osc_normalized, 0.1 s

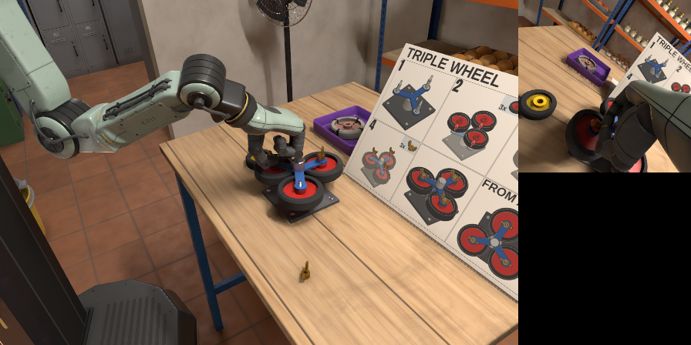R 591 -143 921, 7 2 -100, 96 29 7, 0, tips 22 43 128, 25 64 131, 8 54 76, -14 51 68. Camera 476 -818 1377, 8 82 -57, 98 -16 -9

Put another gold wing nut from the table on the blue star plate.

[0.000, 0.000, 0.000, 0.000, 0.000, 0.000, 0.99, -0.001, -0.017, 0.001, -0.001, 0.022, 0.002, 0.000, 0.000, 0.000, 0.000, 0.000, 0.000]
